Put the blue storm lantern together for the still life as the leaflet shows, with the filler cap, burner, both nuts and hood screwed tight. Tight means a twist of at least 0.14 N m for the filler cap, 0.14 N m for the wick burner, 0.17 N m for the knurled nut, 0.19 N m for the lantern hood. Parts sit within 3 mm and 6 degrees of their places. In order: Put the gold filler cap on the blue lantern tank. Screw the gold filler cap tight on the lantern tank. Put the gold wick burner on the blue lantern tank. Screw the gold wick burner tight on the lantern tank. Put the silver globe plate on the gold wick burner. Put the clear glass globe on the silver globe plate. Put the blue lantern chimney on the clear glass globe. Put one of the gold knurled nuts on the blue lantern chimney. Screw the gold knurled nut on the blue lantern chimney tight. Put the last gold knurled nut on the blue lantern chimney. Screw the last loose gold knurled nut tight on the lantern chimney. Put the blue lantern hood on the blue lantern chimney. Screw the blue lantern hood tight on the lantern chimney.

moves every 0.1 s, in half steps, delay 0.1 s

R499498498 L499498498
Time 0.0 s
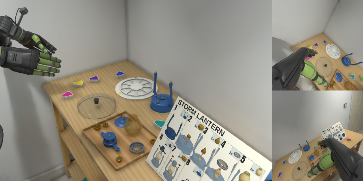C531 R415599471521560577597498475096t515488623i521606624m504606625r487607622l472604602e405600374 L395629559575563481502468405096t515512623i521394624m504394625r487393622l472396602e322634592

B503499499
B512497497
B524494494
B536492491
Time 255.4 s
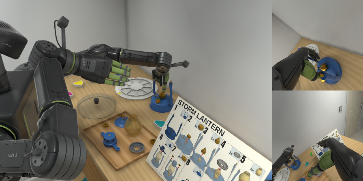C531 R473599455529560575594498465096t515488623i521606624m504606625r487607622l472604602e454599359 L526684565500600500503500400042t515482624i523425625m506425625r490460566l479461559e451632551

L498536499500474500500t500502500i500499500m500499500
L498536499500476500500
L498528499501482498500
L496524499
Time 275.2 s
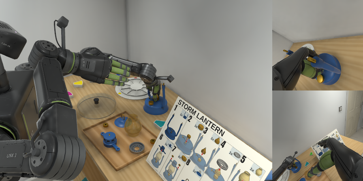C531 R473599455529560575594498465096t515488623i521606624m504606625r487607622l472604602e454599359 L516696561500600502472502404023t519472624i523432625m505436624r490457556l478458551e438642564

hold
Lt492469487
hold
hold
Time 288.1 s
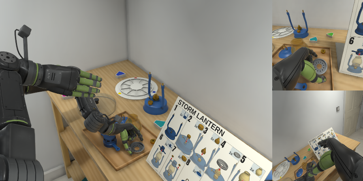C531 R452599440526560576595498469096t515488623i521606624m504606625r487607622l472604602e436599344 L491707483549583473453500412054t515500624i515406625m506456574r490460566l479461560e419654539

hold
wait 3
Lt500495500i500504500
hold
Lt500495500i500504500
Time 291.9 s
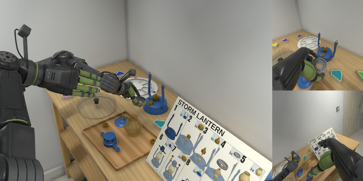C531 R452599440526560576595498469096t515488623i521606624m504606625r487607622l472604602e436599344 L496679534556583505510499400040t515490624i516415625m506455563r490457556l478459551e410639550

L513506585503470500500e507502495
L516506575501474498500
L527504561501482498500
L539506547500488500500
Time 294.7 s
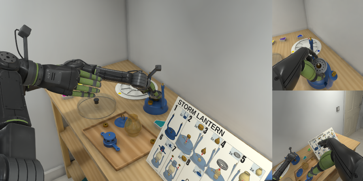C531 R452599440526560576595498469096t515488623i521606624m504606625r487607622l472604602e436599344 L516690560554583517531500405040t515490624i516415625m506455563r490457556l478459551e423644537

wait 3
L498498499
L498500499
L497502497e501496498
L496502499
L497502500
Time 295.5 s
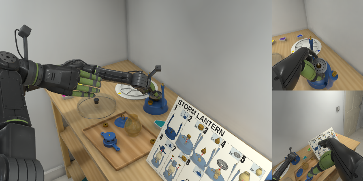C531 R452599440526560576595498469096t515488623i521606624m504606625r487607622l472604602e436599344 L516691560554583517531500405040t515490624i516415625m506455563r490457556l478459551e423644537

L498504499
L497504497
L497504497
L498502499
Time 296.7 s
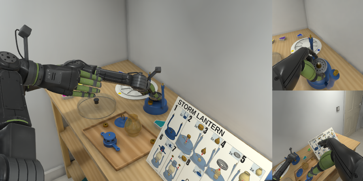C531 R452599440526560576595498469096t515488623i521606624m504606625r487607622l472604602e436599344 L516692560554583517531500405040t516490624i516415625m506455563r490457556l478459551e423645537

Lt501491500i500509500
Lt500498500i500502500
Lt500501500i500498500
Lt500503500i500496500
Lt500506500i500494500m500500501r500501501l500500501
Lt499506500m500501505r500502504l500500503
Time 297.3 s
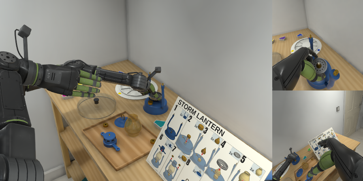C531 R452599440526560576595498469096t515488623i521606624m504606625r487607622l472604602e436599344 L516692560554583517531500405043t516492625i516413625m506455563r490457556l478459551e423645537

Lt499504500i500498500m500502507r500501503l500501503
Lm500501507r500501506l501502505
L498492499m500500506l500501503
L498476499l500500503
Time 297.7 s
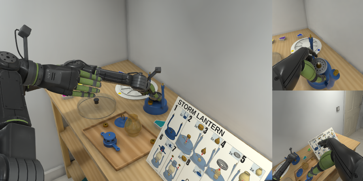C531 R452599440526560576595498469096t515488623i521606624m504606625r487607622l472604602e436599344 L516692560554583517531500405050t515497625i515408625m506457570r490459560l478460555e423645537

L496462499m500500503r500500502l500500502
L485456496r500500502
L472460487r500500502
L449472474l501500501
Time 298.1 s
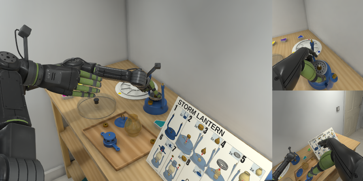C531 R452599440526560576595498469096t515488623i521606624m504606625r487607622l472604602e436599344 L515686560554583517531500405050t515497625i516409625m506457574r490459564l478460558e422642539

L431482464500502500500r500501501
L421484451501508498500e448490548
L426484439500516497500l500501501
L438484428500526497500
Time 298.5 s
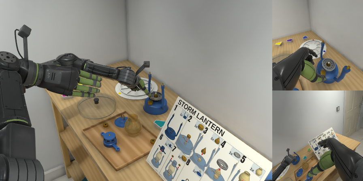C531 R452599440526560576595498469096t515488623i521606624m504606625r487607622l472604602e436599344 L502681553555582516529500404050t515497625i516409625m506457574r490460566l479460559e412641548

L451486424499532494500
L459488424499534494500
L463490428498534496500
L465488432498532496500
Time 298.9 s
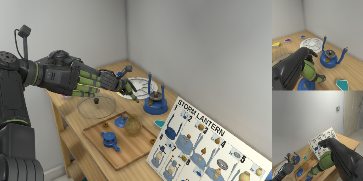C531 R452599440526560576595498469096t515488623i521606624m504606625r487607622l472604602e436599344 L491678537560580504507500400050t515497625i516409625m506457574r490460566l479461560e403640555

L469486441499528494500
L472488446499526494500e481494510
L475490451500524497500e485492509
L479488457500522497500e486496507
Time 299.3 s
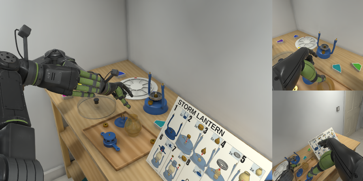C531 R452599440526560576595498469096t515488623i521606624m504606625r487607622l472604602e436599344 L483676522563577489483499401050t515497625i516409625m506457574r490460566l479461560e397639558

L482488462500520497500e492494504
L485488467500516497500e491498505
L484490472500514497500e492498504
L488490477500512497500e493498502
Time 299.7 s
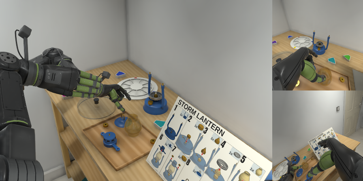C531 R452600440526560576595498469096t515488623i521606624m504606625r487607622l472604602e436599344 L480674515562576481471500404050t515497625i516409625m506457574r490460566l479461560e396639559

L491496482500508500500e499500502
L496494489500504500500
hold
hold
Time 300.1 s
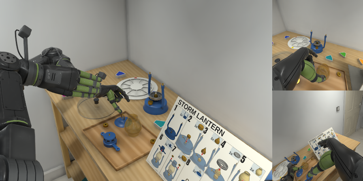C531 R452600440526560576595498469096t515488623i521606624m504606625r487607622l472604602e436600344 L478673511561576477465500406050t515497625i516409625m506457574r490460566l479461560e395639559

hold
hold
L507514495t500496500i500505500
L516528493
L521532494t500496500
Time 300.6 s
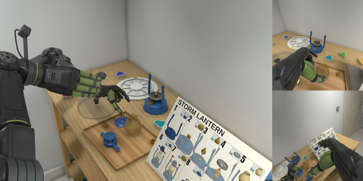C531 R452599440526560576595498469096t515488623i521606624m504606625r487607622l472604602e436599344 L479674511562575477465500406049t515497625i516410625m506457574r490460566l479461560e396639559

L519528495t500497500i500504500m500500499l500500499
L515526494t500499500i500501500m500499500l501500500
L512524492
L511524493
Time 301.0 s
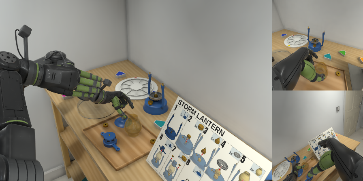C531 R452599440526560576595498469096t515488623i521606624m504606625r487607622l472604602e436599344 L484681510561576477465500406042t515493625i516415625m506457574r490460566l479461559e399642557

L512522495
L512520495
L511516493m500501500
hold
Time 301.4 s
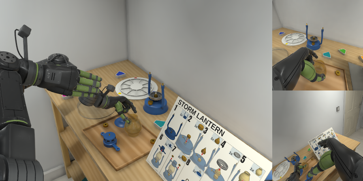C531 R452599440526560576595498469096t515488623i521606624m504606625r487607622l472604602e436599344 L487687509561575477465500406043t515493625i516414625m506456574r490460566l479461560e402645555

hold
hold
hold
L498498499t500497500i500505500
hold
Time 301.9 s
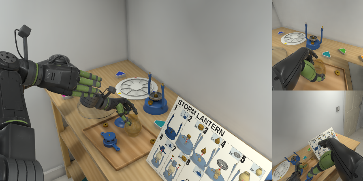C531 R452599440526560576595498469096t515488623i521606624m504606625r487607622l472604602e436599344 L488688509561575477465500406041t515492625i516415625m506457574r490460566l479461560e402646555

Lt500497500i500505500
Lt500497500i500505500
Lt500497500i500505500
Lt500497500i500505500
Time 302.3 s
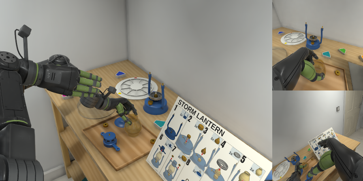C531 R452599440526560576595498469096t515488623i521606624m504606625r487607622l472604602e436599344 L488688509561575477465500406035t515489625i516422625m506457574r490460566l479461560e402646555

Lt500496500i500505500
Lt500496500i500499500
Lt500496500
Lt500495500
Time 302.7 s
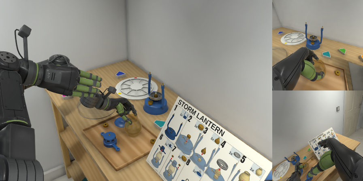C531 R452599440526560576595498469096t515488623i521606624m504606625r487607622l472604602e436599344 L488688509561575477465500406029t515485625i516424625m506457574r490460566l479461560e402646555

Lt500495500
Lt500495500
Lt500498500i500502500
Lt500495499i500507499m500500498r500500499l500499499
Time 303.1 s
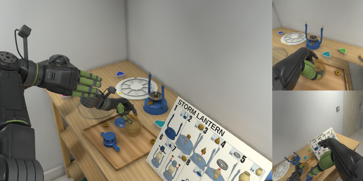C531 R452599440526560576595498469096t515488623i521606624m504606625r487607622l472604602e436599344 L488688508561575477465500406026t515480625i515422625m506457574r490460566l479461560e402646555

Lt500491498i500512499m500500497r500500497l500500497
Lt501489498m500500497
Lt500488498i501512499m500500497r500500497l501500497
Lt501487498i502512498m500500497r500500497
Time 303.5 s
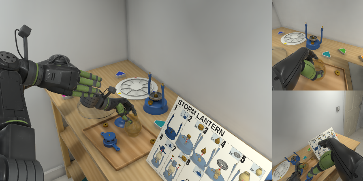C531 R452599440526560576595498469096t515488623i521606624m504606625r487607622l472604602e436599344 L488688509561575477465500406025t515480624i515424626m506457571r490460563l479461557e402646555

Lm500500497l501499498
Lm500500497r500500497l500500498
hold
Lm500500497r500499497l500500498
hold
Lm500500497l500499498
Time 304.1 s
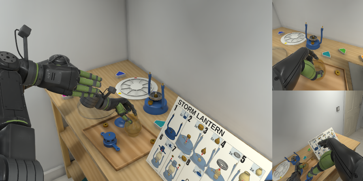C531 R452599440526560576595498469096t515488623i521606624m504606625r487607622l472604602e436599344 L488688509561575477465500406025t515480625i516424625m506457566r490460558l479460553e402646555

L498494499
L500484497m500499498r499499499l500499499
L500472497
L493466499
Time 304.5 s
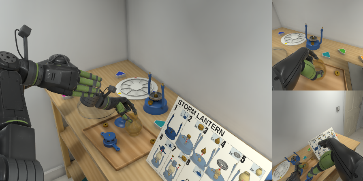C531 R452599440526560576595498469096t515488623i521606624m504606625r487607622l472604602e436599344 L488686508561575477465500406025t515480625i516424625m506456563r490459557l478459552e402645555

L489462504m500499500r500499499l500499499e491478508
L486452514
L486446527
L499450551
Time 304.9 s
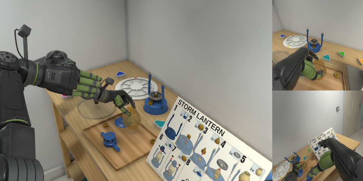C531 R452599440526560576595498469096t515488623i521606624m504606625r487607622l472604602e436599344 L486678511562575477465500406026t515480625i516424625m506455563r490458556l478458551e400641556

L517458574500498500500
L528464588
L532466594
L530464595501498498500e471480513
